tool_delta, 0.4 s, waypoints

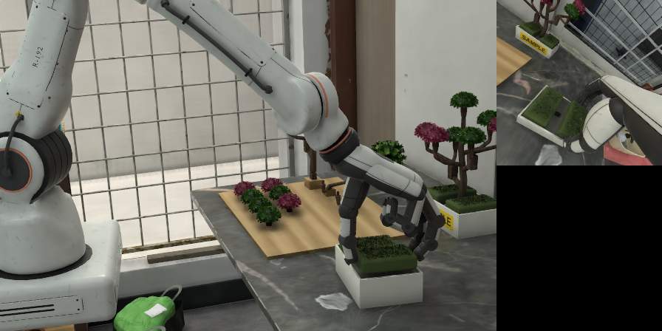R 203 459 1081, 0 100 -2, 99 0 13, 89, tips 21 8 177, 33 118 178, 9 118 178, -14 60 79, -31 60 72. Base. Camera 544, -1 27 96, 100 6 0

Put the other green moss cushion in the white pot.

R499500508500500500486t500516500i499492500m500492499r500500500l501500500 B500500500
